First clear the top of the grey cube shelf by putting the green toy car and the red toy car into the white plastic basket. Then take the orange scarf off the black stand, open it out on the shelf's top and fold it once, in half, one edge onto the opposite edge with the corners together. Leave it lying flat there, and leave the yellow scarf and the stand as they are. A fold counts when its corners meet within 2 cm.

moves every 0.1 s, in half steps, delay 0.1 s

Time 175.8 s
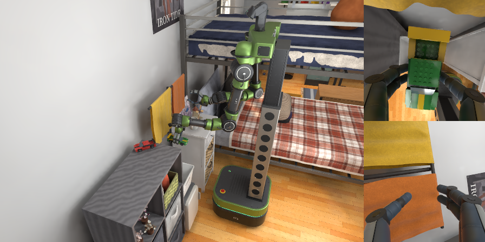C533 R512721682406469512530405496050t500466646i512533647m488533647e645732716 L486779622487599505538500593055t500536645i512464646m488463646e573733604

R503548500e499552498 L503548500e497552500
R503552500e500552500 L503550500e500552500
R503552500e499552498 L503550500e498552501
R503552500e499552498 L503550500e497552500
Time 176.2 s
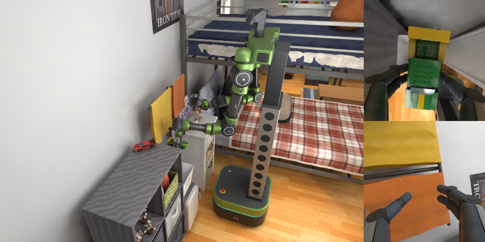C533 R512730682406469512530405496050t500466646i512533647m488533647e645740716 L486788622487599505538500593055t500536645i512464646m488463646e573741604

R503548500e499552498 L501548502e497552500
R503548500e499552498 L501548502e497552500
R503552500e499552498 L501552502e497552500
R501552502e499552498 L503552500e497552500
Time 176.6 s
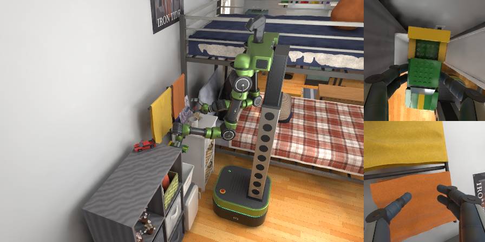C533 R512739682406469512530405496050t500466646i512533647m488533647e646749716 L486797622487599505537500593055t500536645i512464646m488463646e573750604

R501550502e499552498 L503550500e497552500
R503552500e499552498 L502550499e499552498
R503550500e499552498 L502548499e497552500
R503550500e499552498 L502548499e497552500
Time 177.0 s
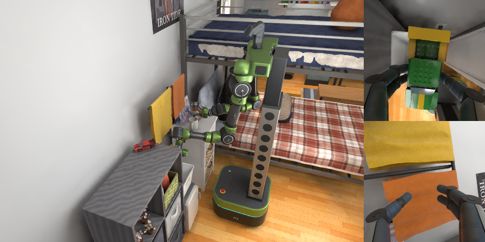C533 R512748682406469512530405496050t500466646i512533647m488533647e646758716 L486806622487599505538500593055t500536645i512464646m488463646e573759604

R503550500e499552498 L503548500e497552500
R503552500e499552498 L501550502e498552501
R503552500e499552498 L501552502e498552501
R503552500e499552498 L503552500e497552500
